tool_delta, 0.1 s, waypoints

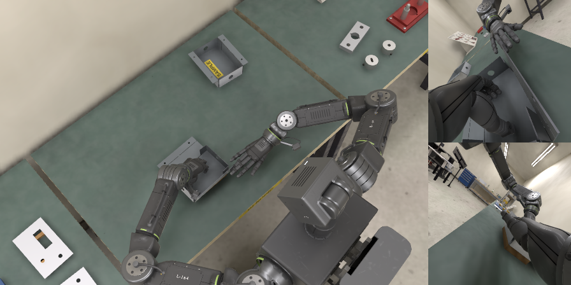R 100 1591 723, -31 90 -31, -70 -44 -57, 25, tips 46 87 63, 22 118 84, 4 131 82, -9 117 87, -34 104 71. L -75 1584 689, 0 100 1, -59 1 -81, 60, tips 12 -1 104, 17 -74 105, 3 -74 105, -10 -76 102, -23 -78 91. Base. Camera 2469, -1 89 46, 100 1 0

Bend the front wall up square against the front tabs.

R483503500499493501499t500500500i500502497m500498503r493511486l499500499 L500502516499501500498t501497501i500499500m500500500r500500500l500500500 B500500500
